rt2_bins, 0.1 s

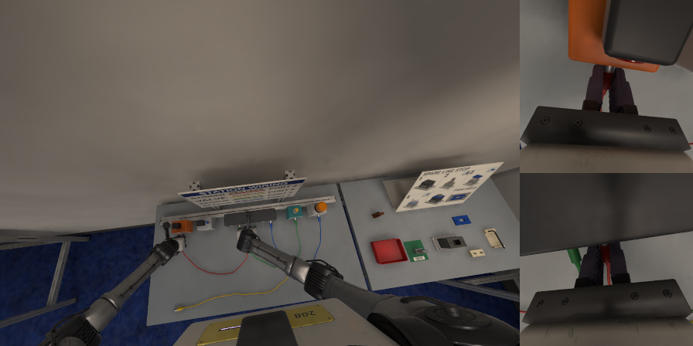R 272 48 71, 32 -1 -95, -2 -100 0, 13. L 277 396 71, 33 -1 -94, -2 -100 0, 13. Base. Camera 214 -8 1032, 36 -5 -93, -14 -99 0

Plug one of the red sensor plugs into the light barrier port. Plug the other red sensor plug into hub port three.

0 132 128 129 128 128 128 254 132 128 129 128 128 128 255 128 128 128
